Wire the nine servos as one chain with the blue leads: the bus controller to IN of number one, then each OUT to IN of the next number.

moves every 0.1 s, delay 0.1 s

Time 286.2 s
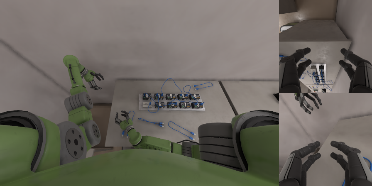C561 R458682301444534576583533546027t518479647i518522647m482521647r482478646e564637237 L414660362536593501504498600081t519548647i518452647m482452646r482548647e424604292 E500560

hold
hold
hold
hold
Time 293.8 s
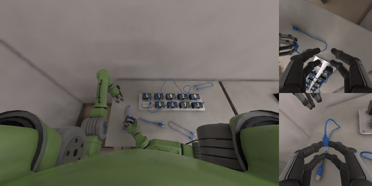C561 R474688293452551572587537532008t518489645i518513645m482504645r482495645e576632236 L460671330524596485464524590028t519522647i518478647m482479646r482521647e447610263 E500560

R500500516514498504500 L540509472493491504500
R500500512511499503500 L538509473493491504500
L531508478494492503500
L522505484496494502500
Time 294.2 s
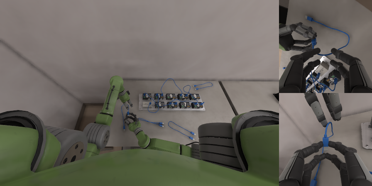C561 R474688300447532579584534542008t519489645i518513645m482504645r482495645e575634234 L477675318519596479450529582027t519522647i518479646m482479646r482521647e451610256 E500560

R500500500 L512503491
Li500493502
L501501498i500492503
Li500492503
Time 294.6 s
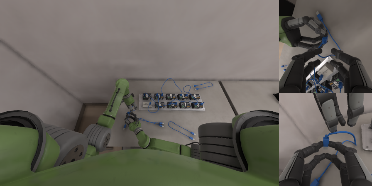C561 R474688301447531579584534542008t519489645i518513645m482504645r482495645e574635234 L483676314518595476445530578023t519522647i518483645m482479646r482521647e451610254 E500560

Li500493502
Li500493502
hold
hold
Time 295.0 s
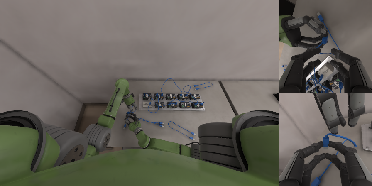C561 R474688301447531579584534542008t519489645i518513645m482504645r482495645e574635234 L483676313519595476445530578028t519522647i518479647m482479646r482521647e451610254 E500560

hold
hold
Li500498500
Li500499500
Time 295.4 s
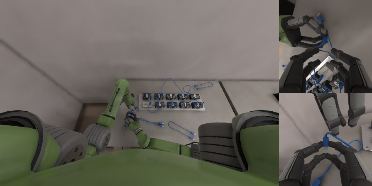C561 R474688301447531579584534542008t519489645i518513645m482504645r482495645e574635234 L483676313519595476445530578031t519522647i518475648m482479646r482521647e451610254 E500560

Li500500499
Li500501500
Li500501500
Li500501500
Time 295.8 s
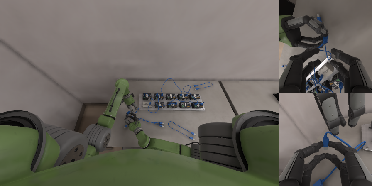C561 R474688301447531579584534542008t519489645i518513645m482504645r482495645e574635234 L483676313519595476445530578030t519522647i518476647m482479646r482521647e451610254 E500560

Li500501500
hold
Li500501500
hold
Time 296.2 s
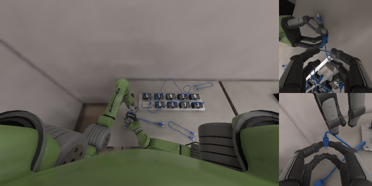C561 R474688301447531579584534542008t518489645i518513645m482504645r482495645e574635234 L483676313519595476445530578029t519522647i518478647m482479646r482521647e451610254 E500560

hold
Li500501500
hold
hold
hold
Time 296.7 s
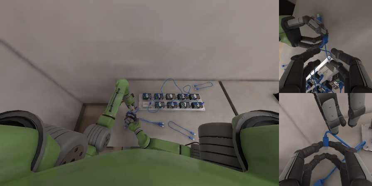C561 R474688301447531579584534542008t518489645i518513645m482504645r482495645e574635234 L483676313519595476445530578027t519522647i518479647m482479646r482521647e451610254 E500560

hold
hold
hold
Li500499500
hold
Rt500527484i500459472
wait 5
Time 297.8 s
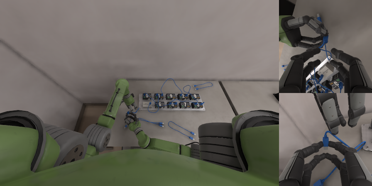C561 R474688301447531579584534542008t518489645i518513645m482504645r482495645e574635234 L483676313519595476445530578027t519522647i518479647m482479646r482521647e451610254 E500560

hold
Li500499500
hold
L500500498502501501500
L499502495505503503500
L499503492507504505500
L499504491507504506500i500499500
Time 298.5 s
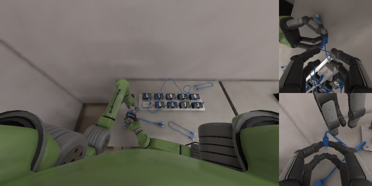C561 R474688301447531579584534542008t518489645i518513645m482504645r482495645e574635234 L483677313517596479446527580028t519522647i518478646m482479646r482521647e451610252 E500560

L497505491506504505500
L494507491503502503500
L491509491
L491508493
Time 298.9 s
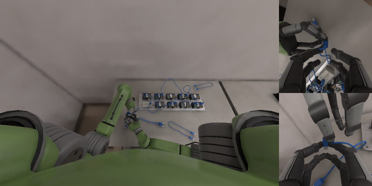C561 R474688301447531579584534543008t518489645i518513645m482504645r482495645e574635234 L481679310509599486448516584027t519522647i518479646m482479646r482521647e450612246 E500560

L494505495
L497503496
Li500498502
Li500497502
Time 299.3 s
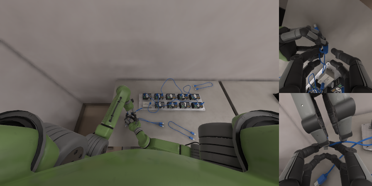C561 R474688301447531579584534542008t518489645i518513645m482504645r482495645e574635234 L479680308509599486448516584027t519522647i518479645m482479646r482521647e449612244 E500560

L499502499t500495500i500502502m500504501r500495500
Li500503501m500504500e499517497
Lt500495500i500499500m500505500r500494500e499516497
Lt500495500m500506500r500494500
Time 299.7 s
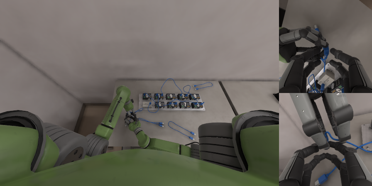C561 R474688301447531579584534542008t518489645i518513645m482504645r482495645e574635234 L479681308509599486448516584022t519518647i518480647m482481647r482518647e449614244 E500560

Lt500495500m500505500r500495500
Lt500495500i500499500m500505500r500494500
Rt500528483i500461473 Lt500500499m500506500r500494500
Lt500501499m500506500r500494500
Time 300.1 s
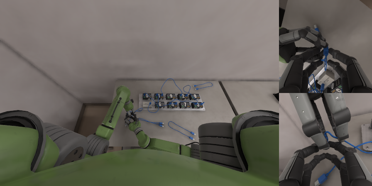C561 R474688301447531579584534542007t518489645i518512645m482504645r482495645e574635234 L479681308509599486448516584020t519514647i518478647m482486647r482512647e449615243 E500560

Lm500506499r500494499
Lm500506499r500494499
Lm500506499r500494499
hold
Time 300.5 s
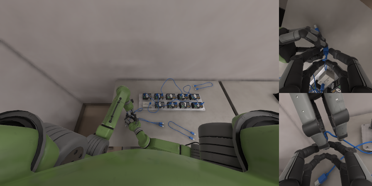C561 R474688301447531579584534542005t518490644i518511644m482504645r482495645e574635234 L479681308509599486448516584021t519515646i518478647m482491647r482507647e449615243 E500560

Lm500507499r500493499
Lm500507499
Lm500506498r500496498
Lt500493498i500511497m500514493r500486493
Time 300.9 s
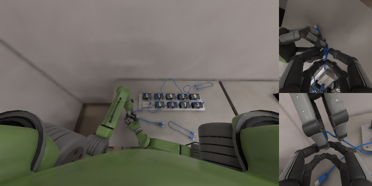C561 R474688301447531579584534542004t518491644i518511644m482504645r482495645e574635234 L479681308509599486448516584021t519515646i518478647m482492648r482506649e449615243 E500560

Lt500482492i500527489m500528482r500471482
Lt500473484i500539478m500540469r500459468
Lt500471483i500536477m500543465r500456464e499504498
Lt500472483
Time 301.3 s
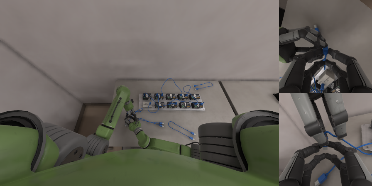C561 R474688301447531579584534543005t518490644i518511644m482504645r482495645e574635234 L479681308509599486448516584007t519511645i518488644m482494647r482504647e449615243 E500560

hold
hold
Lm500544465
hold
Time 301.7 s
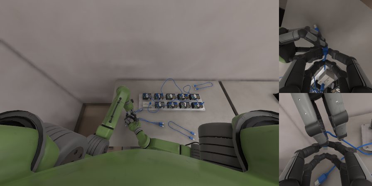C561 R474688301447531579584534543006t518490645i518512644m482504645r482495645e574635234 L479681308509599486448516584006t518510645i518488643m482494647r482504647e449616243 E500560

hold
hold
hold
hold
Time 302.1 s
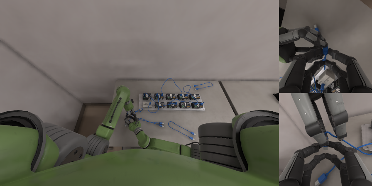C561 R474688301447531579584534543006t518489645i518512645m482504645r482495645e574635234 L479681308509599486448516584006t518510645i518488643m482494647r482504647e449616243 E500560

hold
Ri500462475
hold
hold
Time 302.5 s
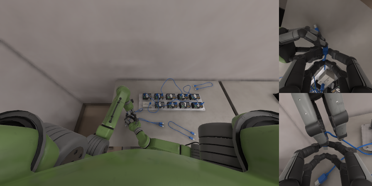C561 R474688301447531579584534543007t518489645i518512645m482504645r482495645e574635234 L479681308509599486448516584006t518510645i518488643m482494647r482504647e449616243 E500560

R500500500500500500500
hold
hold
hold
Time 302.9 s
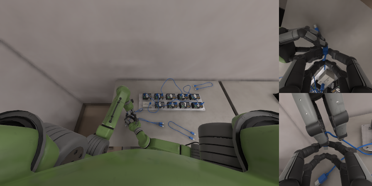C561 R474688301447531579584534543008t518489645i518512645m482504645r482495645e574635234 L479681308509599486448516584006t518510645i518488643m482494647r482504647e449616243 E500560

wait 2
Rt500515493i500478489m500479488r500521488
Rt499500500i500499500m500499500r500501500
Rt500499500i500501500m500501500r500499500
Rt500499500i500501500m500501500r500499500
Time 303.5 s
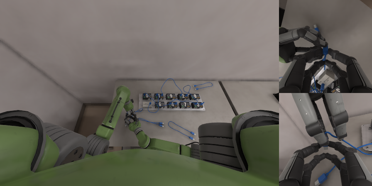C561 R474688301447531579584534543009t518487646i518513645m482505645r482494645e574635234 L479681308509599486448516584007t518510645i518488643m482494647r482504647e449616243 E500560

Rt500500499i500502500m500501499r500499499
R500500500t500499499i500503500m500502499r500498499
Rt500497499i500504500m500503500r500497500
Ri500502500
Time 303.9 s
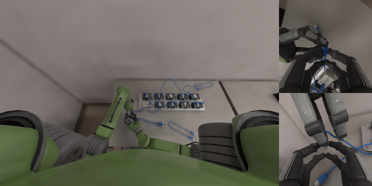C561 R474688301447531579584534543014t518484646i518515646m482507645r482492645e574635234 L479681308509599486448516584006t519510645i518488643m482494647r482504647e449616243 E500560

Ri500499500
Ri500499500m500505500r500495500
R502501494t500497501i500503501m500511501r500490501
R506503484i500505501r500490501
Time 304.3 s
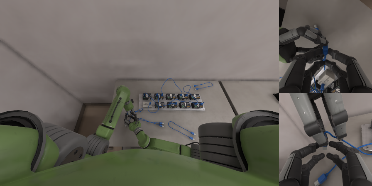C561 R474688301447531579584534543018t518482645i518516646m482510645r482489645e574635234 L479681308509599486448516584006t519510645i518488643m482494647r482504647e449616243 E500560

R507505480498501498500m500508501 L507499500501502499500
R505506484493502495500t500499501 L520498501502504497500
R505506489489503492500 L533496502503507495500
R507505492488503491500r500499500 L543495502504510493500
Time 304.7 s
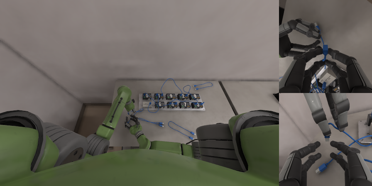C561 R477690294450536578586533540025t518479646i518521646m482521646r482480646e577634238 L483681308510599487451516586006t519510645i518488643m482494647r482504647e449616244 E500560

R511503494488504490500 L549495503505512492500
R513500497489504490500 L551495503506512492500
R512499499490503491500 L552495503506511492500
R509499500492503494500 L552495503506511492500
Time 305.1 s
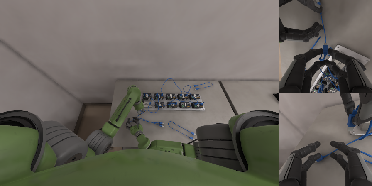C561 R482692292460556573592526530026t518479647i518521647m482521647r482479646e578631237 L503679310519598492468514594006t519510645i518488643m482495647r482504647e452617248 E500560

R506499500495502496500 L551495503507512492500
L551495503507512492500
L550496506507511492500
L549499510508511492500
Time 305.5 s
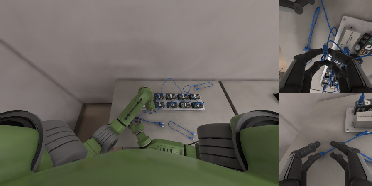C561 R485692292466564569594523525026t518479647i518521647m482521647r482479646e578630235 L526677311528596497485508599006t519510645i518488643m482495647r482504647e459619254 E500560

L538505521507509493500
L521513535
L507513539
L501508532
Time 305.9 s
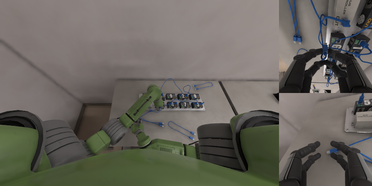C561 R485692292466564569594523525026t518479647i518521647m482521647r482479646e578630236 L542679320535594500498500600006t519510645i518488643m482495647r482504647e468620264 E500560

L498504520
L498502507
L498501500
L499501499
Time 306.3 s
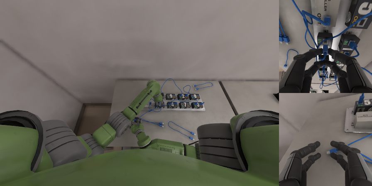C561 R485692291466564569594523525026t518479647i518521647m482521647r482479646e578630235 L543682329536593500498501600006t519510645i518488643m482495647r482504647e471618269 E500560

hold
hold
hold
hold
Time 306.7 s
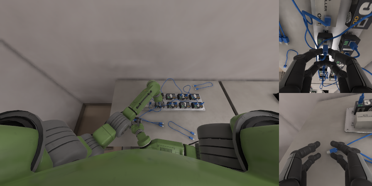C561 R485692292466564569594523525026t518479647i518521647m482521647r482479646e578630235 L543683330536593501498500600006t519510645i518488643m482495647r482504647e471619270 E500560

hold
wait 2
L498500499
R498500499
hold
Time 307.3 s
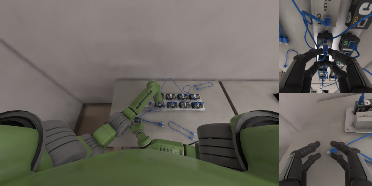C561 R485692292466564569594523525026t518479647i518521647m482521647r482479646e578630235 L543683330536593501498500600006t519510645i518488643m482495647r482504647e471619270 E500560

L499499499
hold
hold
hold
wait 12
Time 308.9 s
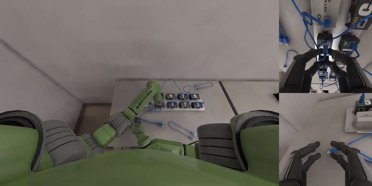C561 R484692292466564569594523525026t518479647i518521647m482521647r482479646e578630235 L542683330536593501498500600006t519510645i518488643m482495647r482504647e471619270 E500560

hold
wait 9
L503502500499503502500
L506504502498505503500
L505505502
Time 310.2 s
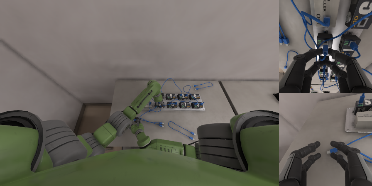C561 R484692292466564569594523525026t518479647i518521647m482521647r482479646e578630236 L543683330535594500499501600006t519510645i518488643m482495647r482504647e472618271 E500560

L501505500
L498503498
L497500498
L496499497
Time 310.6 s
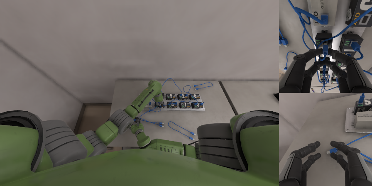C561 R484692291466564569594523525026t518479647i518521647m482521647r482479646e578630235 L544685330533594498502502600006t519510645i518488643m482495647r482504647e474618273 E500560

L496499497
L496499497
L497499498
hold
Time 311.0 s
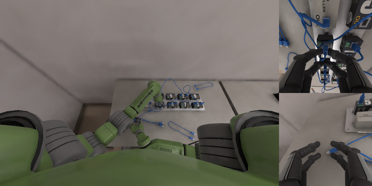C561 R484692292466564569594523525026t518479647i518521647m482521647r482479646e578630235 L543685329533594498502502600006t519510645i518488643m482495647r482504647e473618272 E500560

L500500499
hold
hold
L500501499
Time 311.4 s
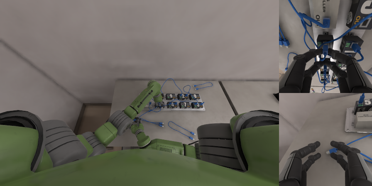C561 R484692292466564569594523525026t518479647i518521647m482521647r482479646e578630235 L543685329533594498502502600006t519510645i518488643m482495647r482504647e473618272 E500560

L501503499
L500505499
L499506499500501500500
L498507499
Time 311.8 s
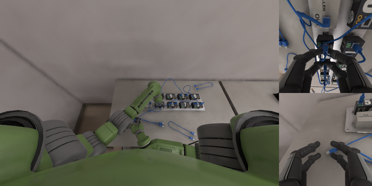C561 R484692292466564569594523525026t518479647i518521647m482521647r482479646e578630236 L543687329533594498502502600006t519510645i518488643m482495647r482504647e473619272 E500560

L498509499
L499510499i500533480
L498511498
L498512498
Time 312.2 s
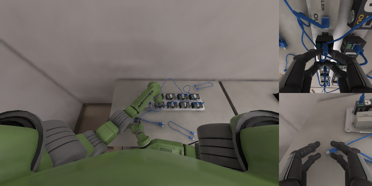C561 R484692292466564569594523525026t518479647i518521647m482521647r482479646e578630236 L544689330533594498503502600006t519510645i518489642m482495647r482504647e474619273 E500560

L498512498
L498512497
L498508498
L498505498
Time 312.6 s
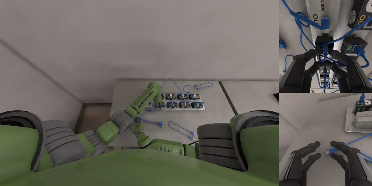C561 R484692292466564569594523525026t518479647i518521647m482521647r482479646e578630236 L544690330533594498503501600006t519510645i518488642m482495647r482504647e474619273 E500560

L498502498
L498499498
L498498498
L498497498
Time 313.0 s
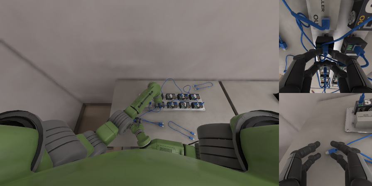C561 R484692291466564569594523525026t518479647i518521647m482521647r482479646e578630235 L543689329533594497503502600006t519510645i518488643m482495647r482504647e473619272 E500560

hold
L499498499
hold
Lt500479488i500527486m500535476r500465476
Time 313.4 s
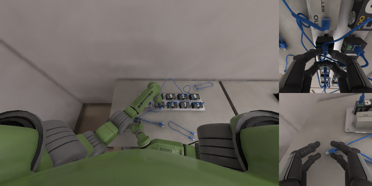C561 R484692291466564569594523525026t518479647i518521647m482521647r482479646e578630235 L543689329533594497503502600007t519510645i518488643m482495647r482504647e473619272 E500560

Lt500492497i500510496m500513494r500487494
Lt500501500i500500501m500499500r500501500
Lt500501500i500499500
Lt500501499i500499499m500499499r500501499
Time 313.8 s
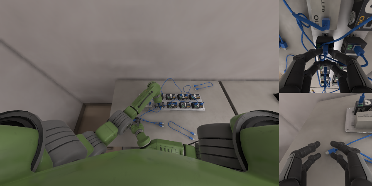C561 R484692292466564569594523525026t518479647i518521647m482521647r482479646e578630235 L543689329533594497503502600010t519513646i518487644m482493648r482505648e473619272 E500560

Lt500501499i500498499m500499499r500501499
Lt500506500i500494501m500494500r500506500
Lt500510501i500488503m500487500r500513500
Lt500508501r500514500
Lt500503501i500494502
